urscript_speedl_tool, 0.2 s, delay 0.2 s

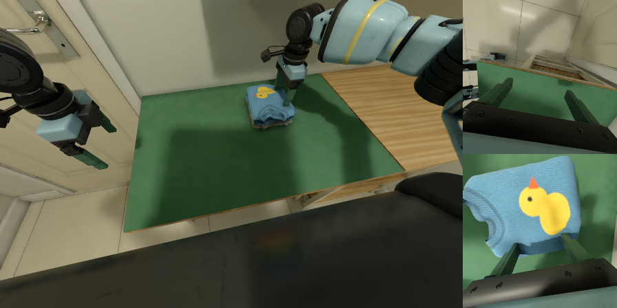R 184 368 480, 0 100 0, -20 0 98, 82. L -318 322 222, 0 100 0, -20 0 98, 104. Base. Camera 432, 0 85 52, 100 0 0

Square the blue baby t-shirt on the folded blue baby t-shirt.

speedl(in_tool([-0.002, -0.001, -0.032, -0.04, 0.00, 0.00]), a=5) # right
rq_move(64) # right
speedl(in_tool([0.000, 0.000, 0.000, 0.00, 0.00, 0.00]), a=5) # left
rq_move(14) # left
set_base([0.000, 0.000, 0.00])
